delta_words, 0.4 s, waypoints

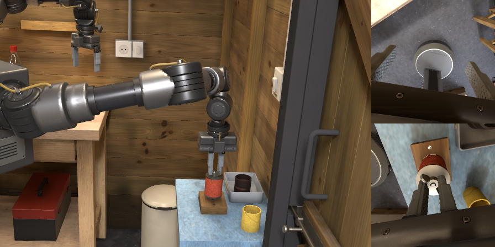R 120 605 1296, 0 100 0, 99 0 11, 17. L -358 397 1732, 0 100 0, 78 0 -62, 110. Camera 730, 2 33 94, 100 -5 0

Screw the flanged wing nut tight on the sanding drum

R right 0 cw 1 open 34 L right 0
